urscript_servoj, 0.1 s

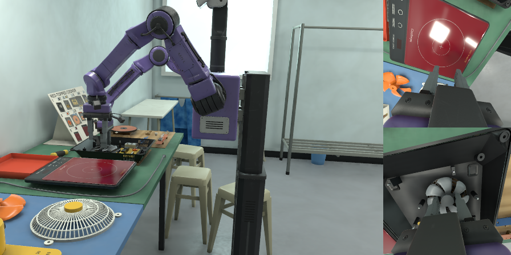R joints 122 -5 9 78 5 -51 29, 576 -156 40, 0 0 -100, -1 -100 0, 40. L joints 154 12 13 110 -6 -57 -44, 475 211 179, 0 0 -100, -99 -16 0, 40. Torso joints 732. Base. Camera 10 1438 510, 9 -97 -22, -99 -10 4
servoj([2.1206, -0.0842, 0.1654, 1.3623, 0.0938, -0.8912, 0.5019]) # right
rq_move(147) # right
servoj([2.6930, 0.2009, 0.2209, 1.9179, -0.1064, -0.9922, -0.7734]) # left
rq_move(147) # left
set_torso([0.732])
set_base([0.000, 0.000, 0.0000])

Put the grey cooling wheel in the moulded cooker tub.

servoj([2.1543, -0.0801, 0.1695, 1.3835, 0.0995, -0.9059, 0.5062]) # right
rq_move(128) # right
servoj([2.6937, 0.2012, 0.2207, 1.9189, -0.1067, -0.9916, -0.7734]) # left
set_base([0.000, 0.000, -0.0003])
